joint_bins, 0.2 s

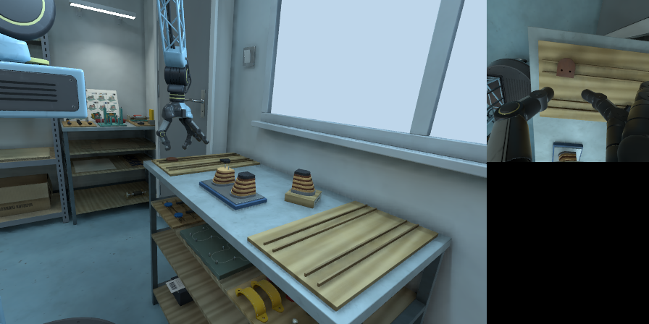R joints -29 43 11 114 -18 23 50, 521 372 88, 0 2 -100, 100 7 0, 51, tips 0 -38 176, 30 125 157, 0 36 178, -30 125 157. Torso joints 555. Base. Camera 134 -631 307, 57 78 -25, 81 -58 7

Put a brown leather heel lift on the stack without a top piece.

116 135 122 122 126 127 152 85 128 128 128 128 128 128 128 128 128 128 128 128 128 128 128 128
